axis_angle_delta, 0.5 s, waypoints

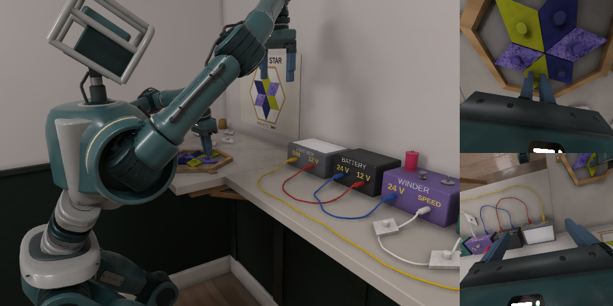R 488 -110 298, 0 0 -100, 0 100 0, 110. L 388 153 30, 14 1 -99, -6 100 0, 13. Base. Camera -94 -894 373, 46 84 -29, 87 -49 -3

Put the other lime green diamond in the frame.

left position: 0.1 -0.1 -0.1; rotation: -0.56 -0.83 -0.04 0.1; gripper: 2.7
base: 0.0 0.0 0.0
